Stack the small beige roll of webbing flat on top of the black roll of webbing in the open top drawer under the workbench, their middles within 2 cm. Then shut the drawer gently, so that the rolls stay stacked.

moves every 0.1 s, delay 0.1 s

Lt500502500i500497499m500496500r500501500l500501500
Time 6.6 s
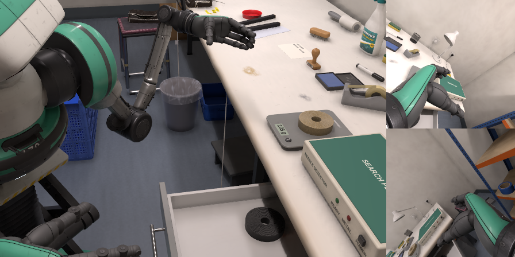C534 R473606340572515568569498427096t515488623i521606624m504606625r487607622l472604602e344634317 L527599495533511406406500467096t515512623i521394624m504394625r487393622l472396602e457667499

Lt499511495i501492496m500489497r500509502l500509505
Li501492497m500489498r499515503l497513506
Li501492497m500491498r496515502l496513506
Lt500503499i501493497r496515501l497513505
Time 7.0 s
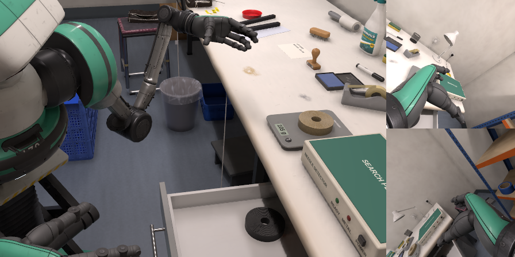C534 R473606340572515568569498427096t515488623i521606624m504606625r487607622l472604602e344634317 L527599495533511406406500467096t514521619i522388622m504383623r487404624l470407608e457667499

Lr498515500l498514503
Lm500499500r501515499l499514503
Lr502514498l500514502
Lr502514497l503513500
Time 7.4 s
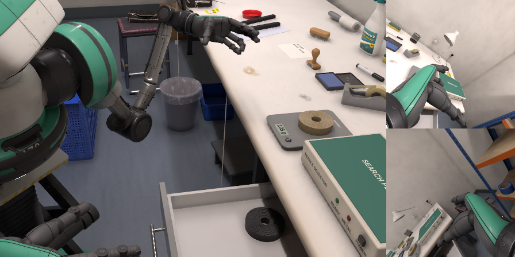C534 R473606340572515568569498427096t515488623i521606624m504606625r487607622l472604602e344634317 L527599495533511406406500467096t514523619i523383619m504380623r484423624l467424612e457667499

Lr502514497l504512500
Lr502513496l505512499
Lr502513495l505512498
Lr502513494l505512497
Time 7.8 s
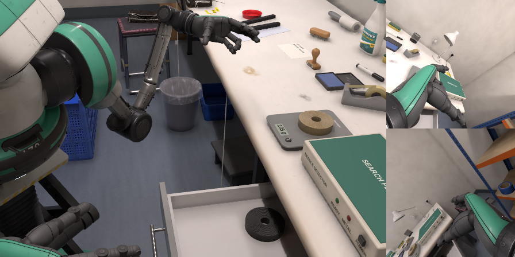C534 R473606340572515568569498427096t515488623i521606624m504606625r487607622l472604602e344634317 L527599495533511406406500467096t514523619i523383619m504380623r487440619l472440612e457667499

Lr501512494l505512496
L502501500r501512493l505511496
L511504500503498502500r501511492l504511495
L523508501507496504500r502510492l503508495
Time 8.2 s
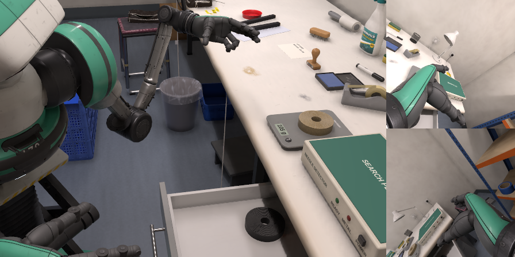C534 R473606340572515568569498427096t515488623i521606624m504606625r487607622l472604602e344634317 L527600495533511406406500467096t514523619i523383619m504380623r488456611l478455608e457667499

L535513502511493507500r502510491l503505497
L543518503512492508500r501509491l503504497
L546521503514491508500r501508490l503503497
L547523504515491507500r501508490
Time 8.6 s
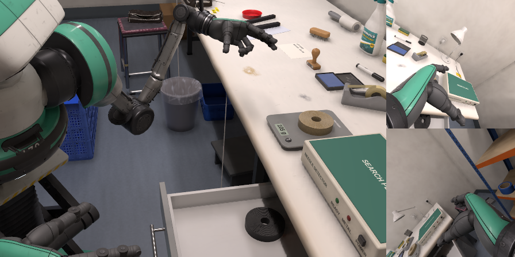C534 R473606340572515568569498427096t515488623i521606624m504606625r487607622l472604602e344634317 L540605496538525411408497460096t514523618i523383619m504380623r491467602l480463604e458663504

L546524504515490507500r501507490l502501498
L545526504515490506500r501506490l502501497
L543528503515489506500r501503492l502502497
L543530502514488506500r500501494l503502497
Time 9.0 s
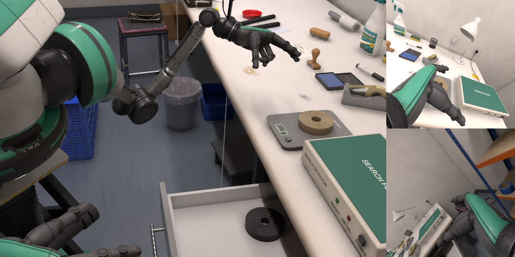C534 R473606340572515568569498427096t515488623i521606624m504606625r487607622l472604602e344634317 L561617498545549425415498448096t514523618i523383619m504380623r492476588l481466599e461658511

L542531501514488506500r500500495l503502496
L542531499513488506500r500500495
L541532498513487506500r500500495l503501497
L540534497512487506500r500499496l503501496
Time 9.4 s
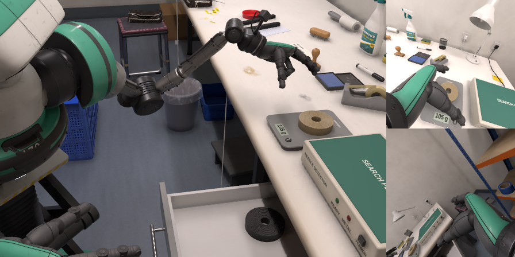C534 R473606340572515568569498427096t515488623i521606624m504606625r487607622l472604602e344634317 L578630499550566443424502435096t514523618i523383619m504380623r492477581l481469595e466652514

L536536496511488506500r500499496l503501496
L530536496509490505500r500499496l502501496
L520530498506493503500r499499496l502501496
L510522499503496501500r499498496l502501496
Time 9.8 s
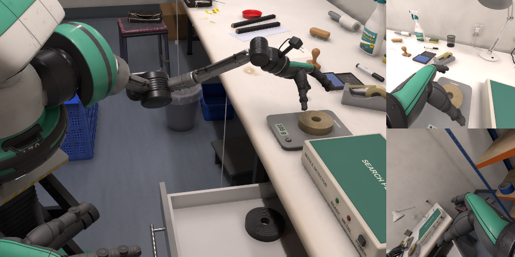C534 R473606340572515568569498427096t515488623i521606624m504606625r487607622l472604602e344634317 L592645498551577461434506425096t514523618i523383619m504380623r492475575l482471591e474647514

R499499500 L503512499r499498497l503501496
Lr500498497l503501495
L500500500r500498497l503501495
Lr500498497l502501495
hold
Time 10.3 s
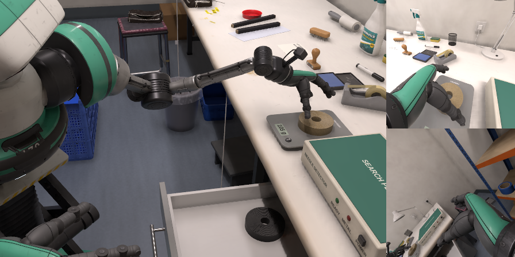C534 R473606340572515568569498427096t515488623i521606624m504606625r487607622l472604602e344634317 L593649498551578463436507424096t514523618i523383619m504380623r492472568l483472584e475648513

L501507502r499499498l502500497
L501518504r499499498l502500497e495503501
L501526504501499500500r500498499
L501524503r500498499l502500497
L501521501r500498499l502500497
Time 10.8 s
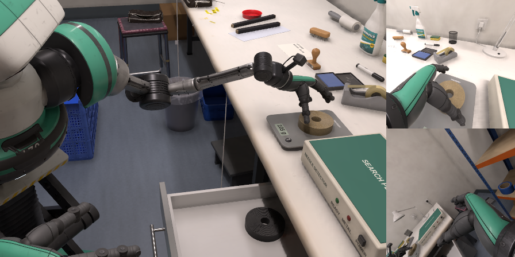C534 R473606340572515568569498427096t515488623i521606624m504606625r487607622l472604602e344634317 L594655499552578464436507424096t514523618i523383619m504380623r491470566l482473581e473649513

L500518501r499499498l502500497
L499513500r499499498l502500497
L500506500r500498498l502500497
L500502500r500498499
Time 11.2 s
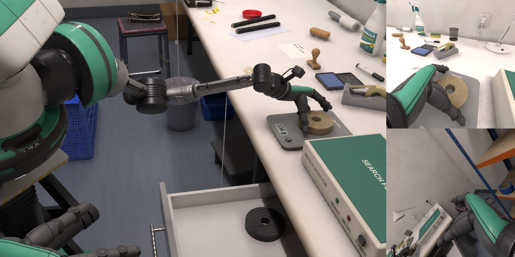C534 R473606340572515568569498427096t515488623i521606624m504606625r487607622l472604602e344634317 L594663499552578465436507423096t514523618i523383619m504380623r491468563l483473578e472651511

Lr500498499l502500498
Lr499498499
Lt501492503m500508502r499498499l501500498
Lt501490504m500508503r499498499
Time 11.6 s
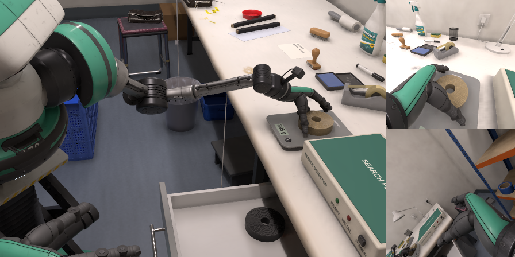C534 R473606340572515568569498427096t515488623i521606624m504606625r487607622l472604602e344634317 L594663499552578465436507423096t514523618i523383619m504380623r491466561l484473576e472651511

Lt502489504m499508502r500498499
Lt502481506m498509502r500498499l501500499
Lt501480505m498509502l501500498
Lt501480505m499509502
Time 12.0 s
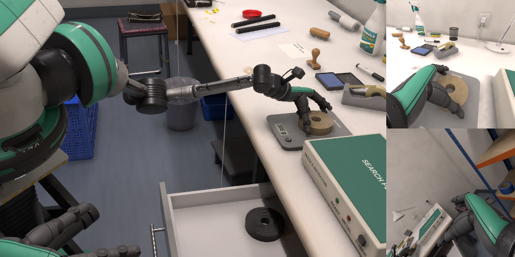C534 R473606340572515568569498427096t515488623i521606624m504606625r487607622l472604602e344634317 L594663499552578465436507423096t516511623i523383619m503390626r491463559l483473574e472651511

Lt500479503m499509501
Lt499479502m499509501
hold
Lt497485501m501514503
